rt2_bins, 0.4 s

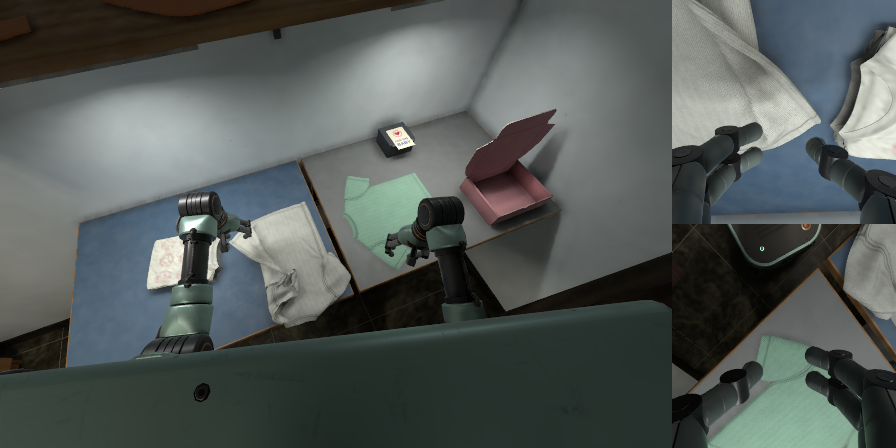R 394 -226 933, 6 11 -99, 41 90 13, 35, tips 0 -27 145, 12 26 147, -12 26 147. L 523 261 904, 22 0 -98, -10 99 -2, 36, tips 0 27 146, 12 -26 147, -12 -26 147. Base. Camera 119 -7 1630, 49 -5 -87, -11 -99 0

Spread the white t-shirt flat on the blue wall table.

0 128 128 128 128 128 128 183 128 128 128 128 128 128 128 128 128 142 144 126 136 125 128 181 128 128 128 128 128 128 128 128 128 128 128 128
